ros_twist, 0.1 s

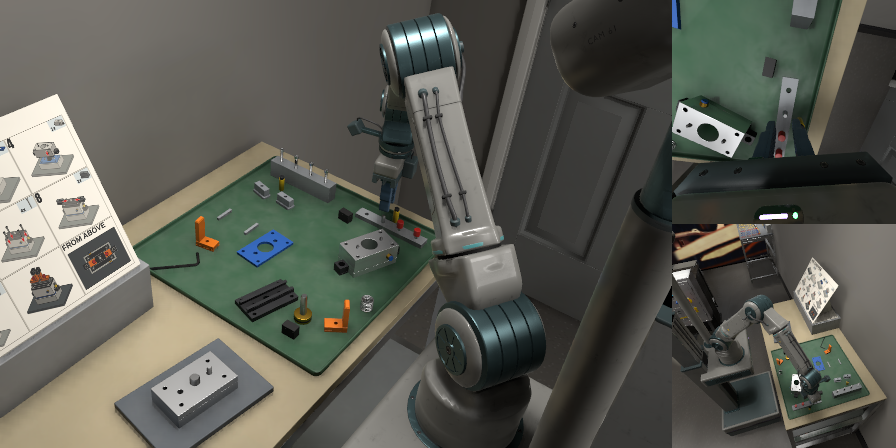R 434 -392 69, 0 0 -100, 24 -97 0, 22. Base. Camera -101 662 922, 41 -67 -62, -81 -58 8

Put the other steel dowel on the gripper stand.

twist: {linear: {x: 0.009, y: -0.001, z: -0.028}, angular: {x: 0.00, y: 0.00, z: 0.00}}
gripper: {position: 0.023}
cmd_vel: {linear: {x: 0.000, y: 0.000}, angular: {z: 0.00}}
